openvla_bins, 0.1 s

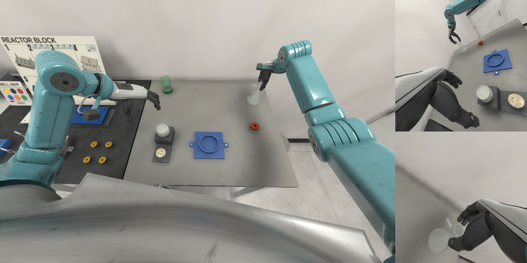R 306 -229 631, 0 51 86, 21 -84 50, 43, tips 15 16 125, 21 74 125, 4 75 125. L -185 -64 462, 0 51 86, -78 54 -32, 84, tips 15 2 124, 21 -97 125, 4 -96 125. Base. Head 11 59. Camera 538, 0 -51 -86

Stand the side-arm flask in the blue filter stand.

128 128 129 128 128 128 63 128 131 128 128 126 128 128 125 128 128 128 128 128 128 128 223 128 128 128 128 128 128 128 128 128 128 128 128 128 128
